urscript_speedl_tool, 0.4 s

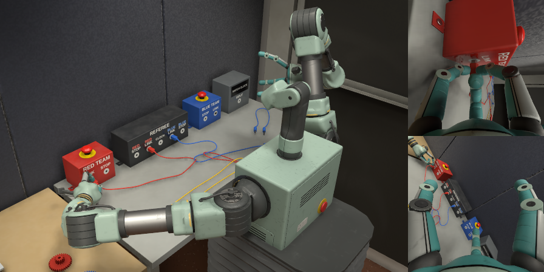R 209 641 1433, -99 7 15, 11 -37 92, 142, tips 0 -82 147, 71 41 147, -71 41 147. L -394 978 1261, -4 22 97, -29 -94 20, 15, tips 0 9 137, 8 -15 145, 18 10 95. Base. Camera 1027, 0 53 85, 100 -1 0

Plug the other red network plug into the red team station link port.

speedl(in_tool([0.000, 0.000, 0.000, 0.00, 0.00, 0.00]), a=5) # right
rq_move(0) # right
set_thumb([0.000, 0.000, 0.000]) # right
set_index([0.000, 0.000, 0.000]) # right
set_middle([0.000, 0.000, 0.000]) # right
speedl(in_tool([0.001, 0.000, 0.001, 0.00, 0.00, 0.00]), a=5) # left
rq_move(255) # left
set_thumb([0.000, -0.012, -0.013]) # left
set_index([0.000, 0.000, 0.000]) # left
set_middle([0.000, 0.000, 0.000]) # left
set_base([0.000, 0.000, 0.000])
